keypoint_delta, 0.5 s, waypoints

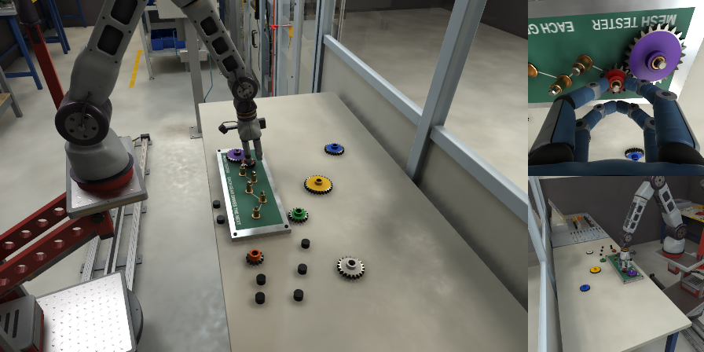R -37 651 961, 10 99 2, -17 0 98, 17, tips 19 -16 145, 18 17 146, -18 5 141, -18 -5 141. Base. Camera 1548, 0 60 80, 100 0 0

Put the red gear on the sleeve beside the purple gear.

R500498500501501496499501505t500498500i500502501m500502500r500498500 B500500500
